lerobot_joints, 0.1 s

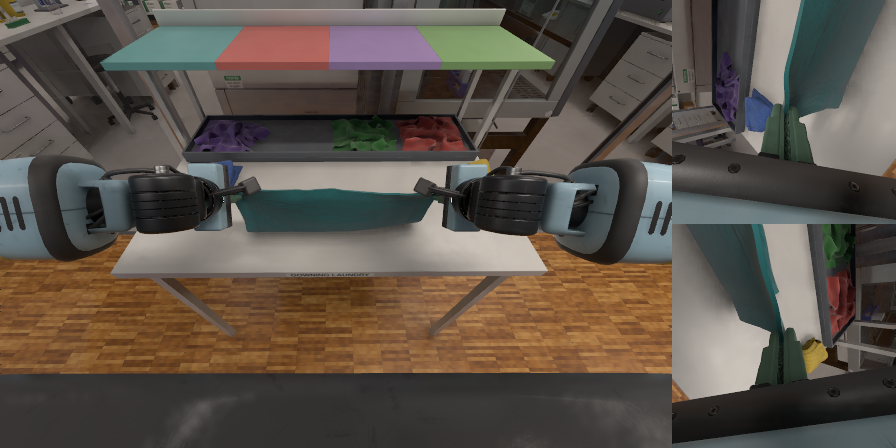R joints 115 54 -103 128 34 -72 -3, 544 -223 973, 75 -1 -66, 66 0 75, 2. L joints 117 53 -105 127 35 -71 -2, 545 216 974, 75 0 -66, -66 0 -75, 3. Torso joints 432. Base. Head 0 52. Camera 175 0 1336, 62 0 -78, 0 -100 0
{"right_j1.pos": 115.0, "right_j2.pos": 54.0, "right_j3.pos": -102.6, "right_j4.pos": 127.5, "right_j5.pos": 33.7, "right_j6.pos": -72.0, "right_j7.pos": -2.9, "right_grip.pos": 2, "left_j1.pos": 117.4, "left_j2.pos": 52.7, "left_j3.pos": -105.1, "left_j4.pos": 127.1, "left_j5.pos": 34.7, "left_j6.pos": -71.1, "left_j7.pos": -1.7, "left_grip.pos": 2, "t1.pos": 432.4, "forward.pos": 0.0, "left.pos": 0.0, "turn_left.pos": 0.0, "pan.pos": -0.1, "tilt.pos": 51.5}

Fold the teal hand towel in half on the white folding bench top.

{"right_j1.pos": 110.5, "right_j2.pos": 55.2, "right_j3.pos": -104.4, "right_j4.pos": 132.3, "right_j5.pos": 25.3, "right_j6.pos": -74.5, "right_j7.pos": 1.9, "right_grip.pos": 1, "left_j1.pos": 113.0, "left_j2.pos": 53.9, "left_j3.pos": -106.9, "left_j4.pos": 132.0, "left_j5.pos": 26.3, "left_j6.pos": -73.8, "left_j7.pos": 3.2, "left_grip.pos": 0, "t1.pos": 433.1, "forward.pos": -0.1, "left.pos": 0.0, "turn_left.pos": 0.0, "pan.pos": 0.0, "tilt.pos": 51.4}
